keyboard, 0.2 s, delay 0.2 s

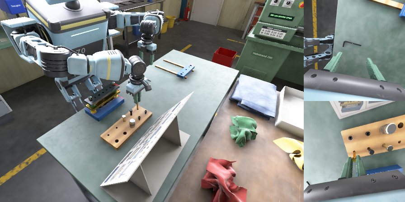R -52 573 641, 0 100 0, -58 0 -82, 12. L -12 508 958, 0 100 0, 82 0 -58, 70. Base. Camera 660, 3 67 74, 100 -4 0

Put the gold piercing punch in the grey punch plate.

R> a36 r25 w11 x12
